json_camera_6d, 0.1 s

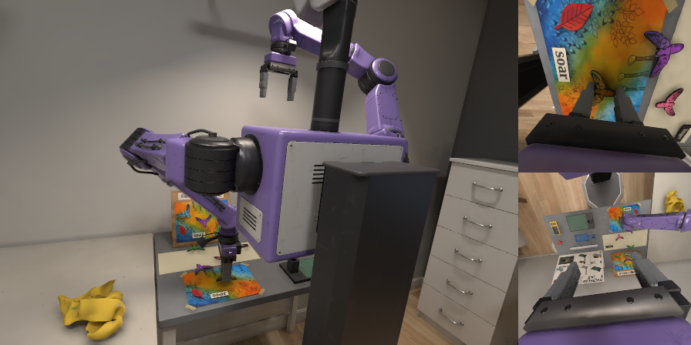R 59 -253 823, -8 98 20, -89 2 -45, 94. L -116 351 871, -8 97 21, -26 -23 94, 38. Base. Camera 560, 8 -98 -21
{"right": {"position": [0.059, -0.253, 0.823], "rotation": [0.441, 0.218, -0.870, -0.894, 0.020, -0.448], "gripper": 0.094}, "left": {"position": [-0.116, 0.351, 0.871], "rotation": [-0.962, -0.022, -0.271, -0.259, -0.225, 0.939], "gripper": 0.038}, "base": [0.000, 0.000, 0.000]}

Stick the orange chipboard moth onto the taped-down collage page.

{"right": {"position": [0.059, -0.253, 0.823], "rotation": [0.441, 0.218, -0.870, -0.894, 0.020, -0.448], "gripper": 0.094}, "left": {"position": [-0.110, 0.336, 0.875], "rotation": [-0.820, 0.052, -0.569, -0.565, -0.220, 0.795], "gripper": 0.029}, "base": [0.000, 0.000, 0.000]}
